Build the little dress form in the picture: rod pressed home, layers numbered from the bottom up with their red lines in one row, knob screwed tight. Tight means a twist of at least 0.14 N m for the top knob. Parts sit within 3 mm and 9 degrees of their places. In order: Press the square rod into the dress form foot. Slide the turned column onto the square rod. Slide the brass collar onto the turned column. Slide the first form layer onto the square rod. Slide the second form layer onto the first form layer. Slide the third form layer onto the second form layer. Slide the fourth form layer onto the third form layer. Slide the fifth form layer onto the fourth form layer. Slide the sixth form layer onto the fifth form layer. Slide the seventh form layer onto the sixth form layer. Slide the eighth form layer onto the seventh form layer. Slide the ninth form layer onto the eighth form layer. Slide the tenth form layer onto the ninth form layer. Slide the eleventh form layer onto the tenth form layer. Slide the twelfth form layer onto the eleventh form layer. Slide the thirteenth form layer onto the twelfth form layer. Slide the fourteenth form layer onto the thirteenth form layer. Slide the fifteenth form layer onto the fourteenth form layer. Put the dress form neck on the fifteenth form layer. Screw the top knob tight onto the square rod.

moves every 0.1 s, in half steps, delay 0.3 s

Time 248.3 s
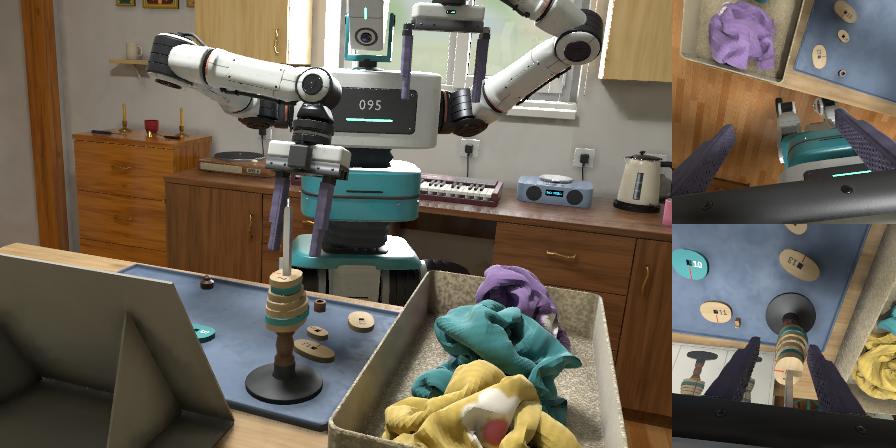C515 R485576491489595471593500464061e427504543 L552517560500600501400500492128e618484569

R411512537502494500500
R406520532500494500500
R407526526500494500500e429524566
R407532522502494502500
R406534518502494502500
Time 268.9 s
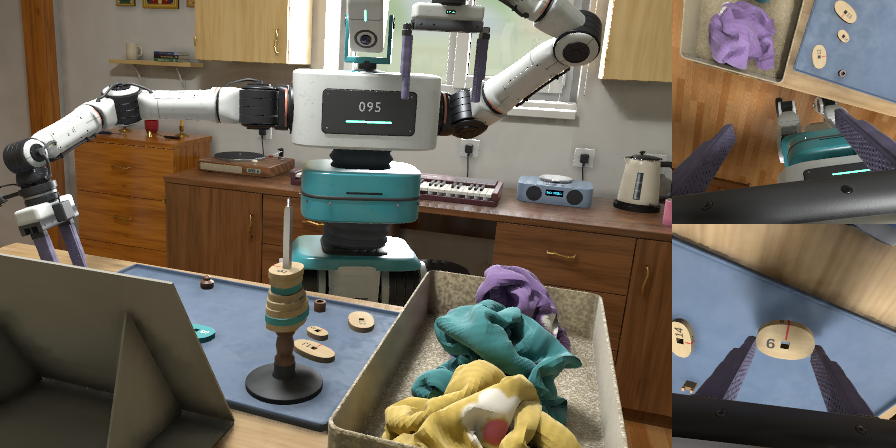C515 R376613542530595496513500599071e380530613 L552517560500600501400500492128e617485569

R572446455500504500500
R576450453502504500500
R578452455500506498500
R578450455500506498500
R576446453500506498500
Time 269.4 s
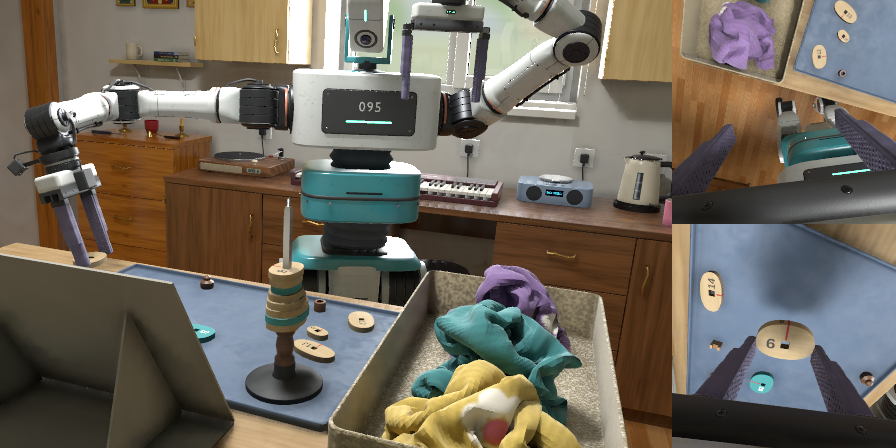C515 R392596533530595495517500599071e379529612 L552517560500600501400500492128e617485569

R576446453
R576448453498504500500
R576448451498506500500
R576448451500506500500e516476438
R578448452500506498500
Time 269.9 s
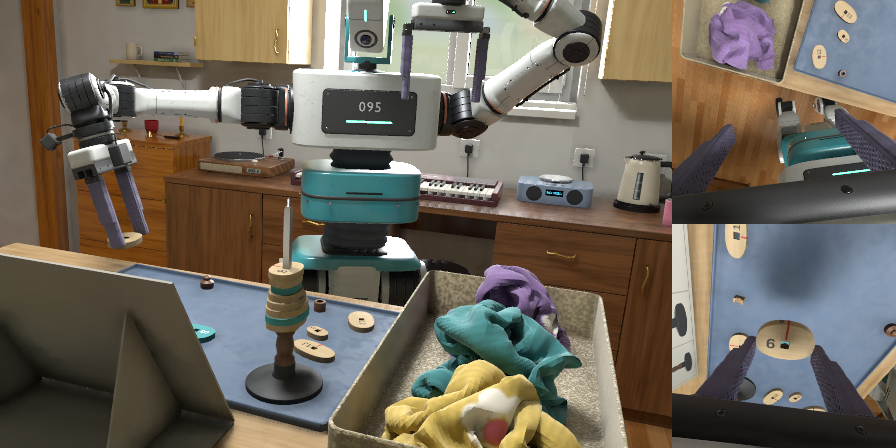C515 R413581520530595494522500598071e380527599 L552517560500600501400500492128e617485569

R580450454500506498500
R578450455498506500500e530472436
R578450455498504500500
R576450455498504500500
R578454455500506500500
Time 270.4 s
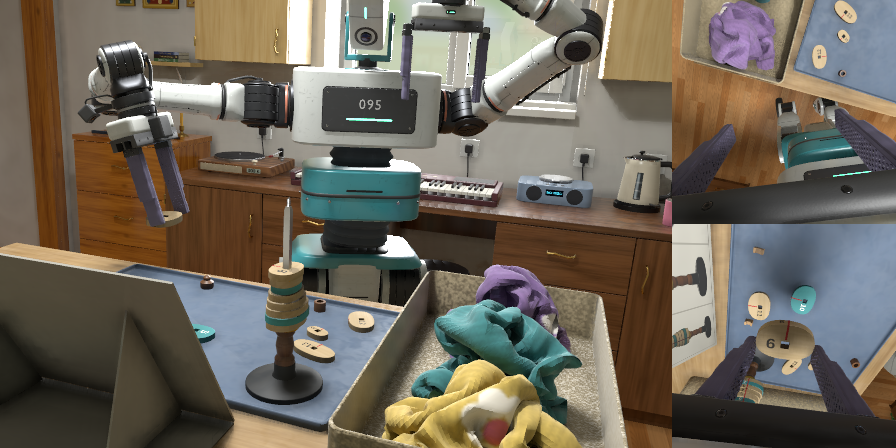C515 R435567507530595492527499596071e385521581 L552517560500600501400500492128e618484568

R576456457500506500500
R572456457498504500500
R570458454498504500500
R570460454498506500500
R570464452
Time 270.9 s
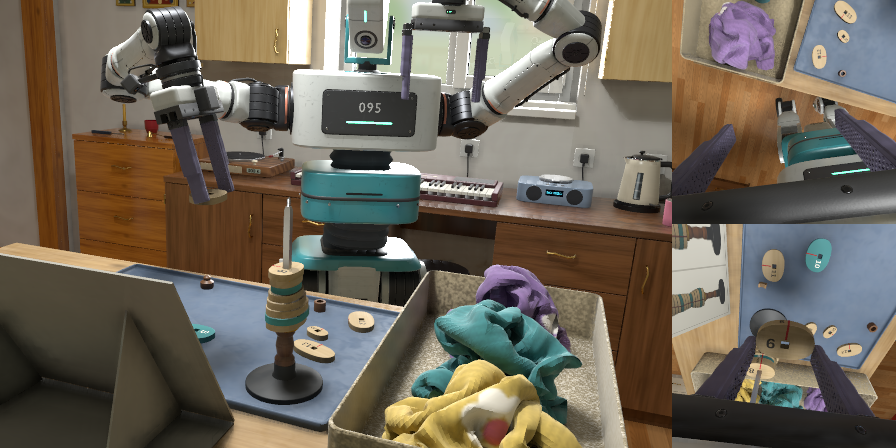C515 R456554495529595491532499595071e397513563 L552517560500600501400500492128e617485569

R571470450498504500500
R570480454e567476462
R565492460498502500500
R554502466498502500500
R543512472
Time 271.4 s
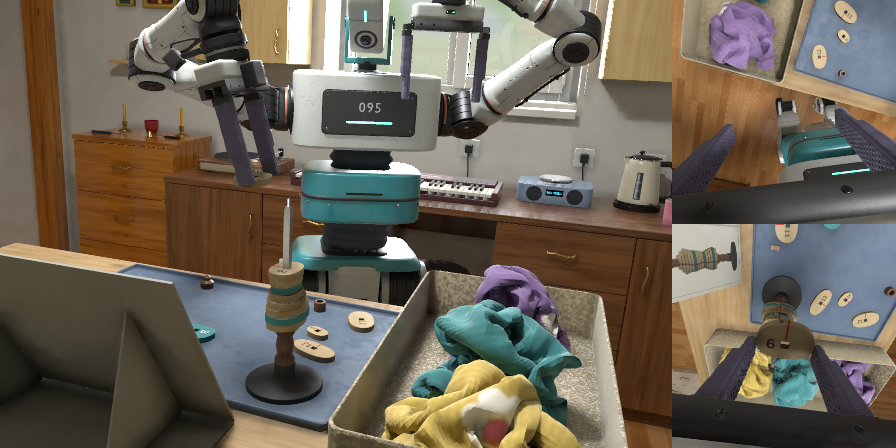C515 R475545482529595490536499593071e415505549 L552517560500600501400500492128e617485569

R525514482498502498500
R509514491
R500508498
R500502500
hold
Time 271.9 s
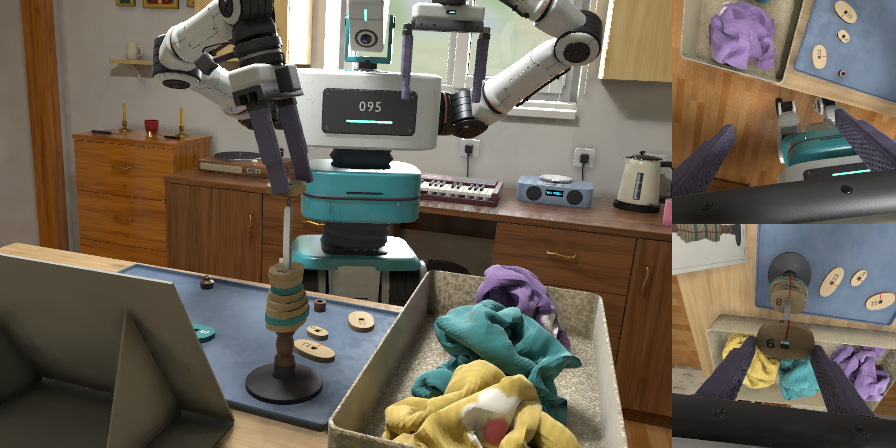C515 R487546475529595489537500593071e428504542 L552517560500600501400500492128e617485569

hold
R500502502
R502504502
R502506502
R502508502
R500508502
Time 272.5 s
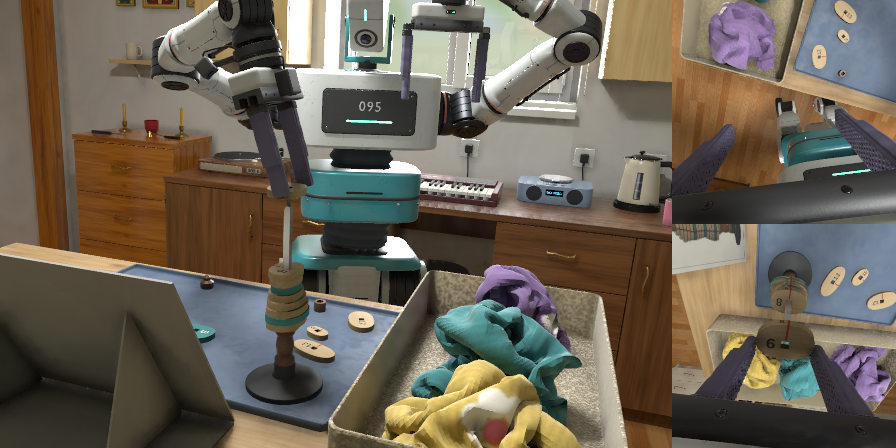C515 R487547475529595488537500593071e428504542 L552517560500600501400500492128e618485569

R500508500
R500508500
R502508500
R502510500
R500510500
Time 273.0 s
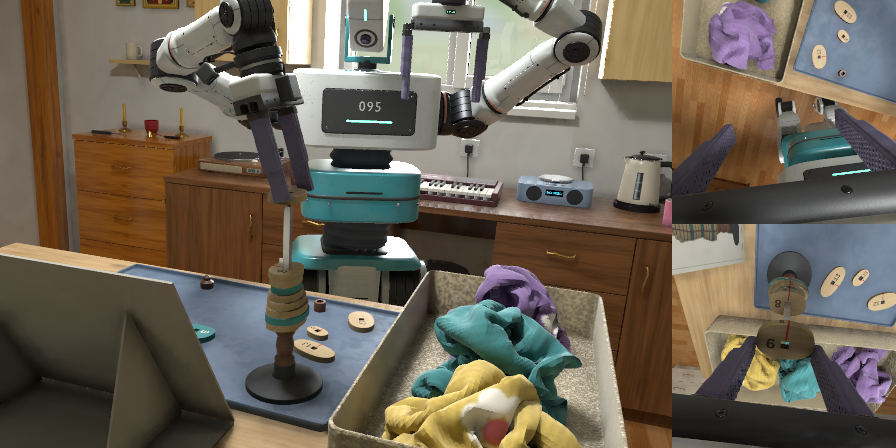C515 R487549475529595488537500593071e427505542 L552517560500600501400500492128e618485569

R498510500
R498508500
R500508500
R500510500
R500510500
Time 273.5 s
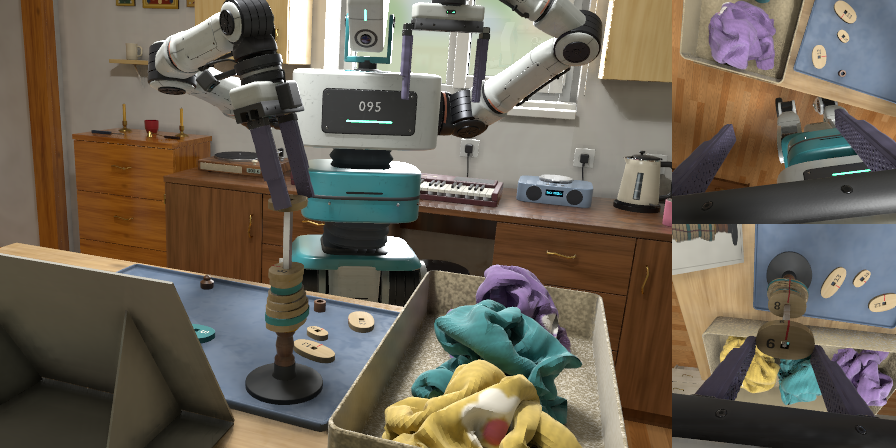C515 R488552475529595488537500593071e426506542 L552517560500600501400500492128e618485569

R502508500
R502506500
hold
R502502500
hold
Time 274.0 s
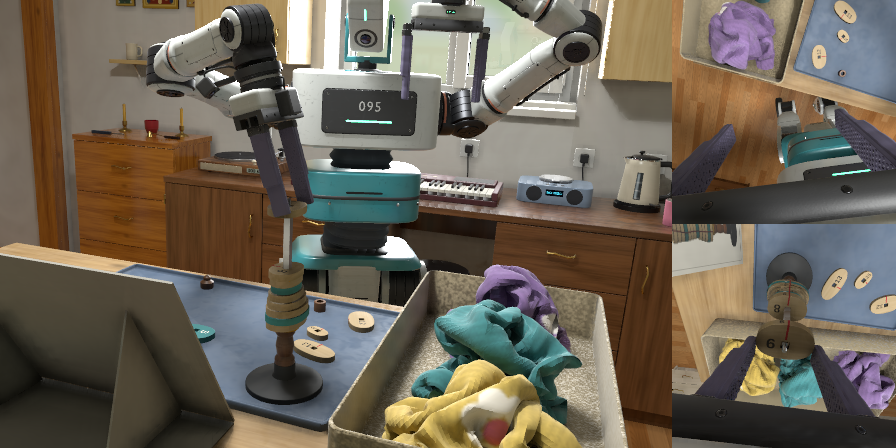C515 R487554475529595488537500593071e426507542 L552517560500600501400500492128e618485569

hold
R502504500
R502510500
R500518498
R500524498
R500530500
R500534500500500500500
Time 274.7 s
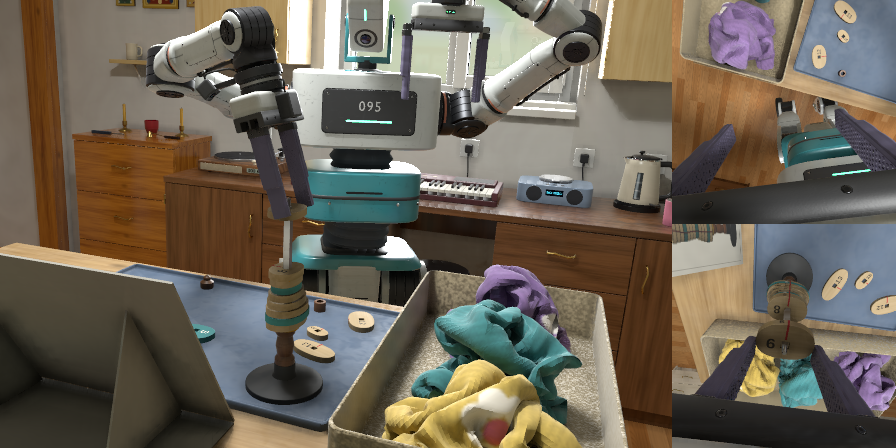C515 R487555475529595488537500593071e425508542 L552517560500600501400500492128e617485569

R500542500
R500546500
R500544500
R500540498
R500532500
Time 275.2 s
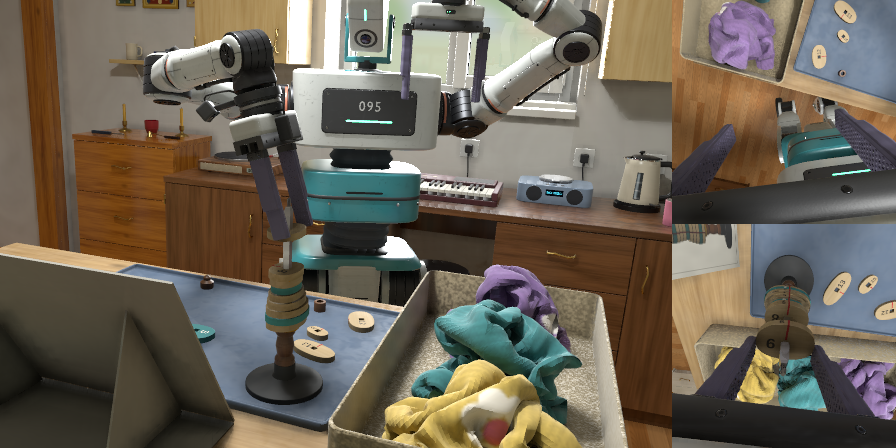C515 R487564475529595489537500593071e424512542 L552517560500600501400500492128e618485569

R502526500
R500518500
R500512498
hold
hold
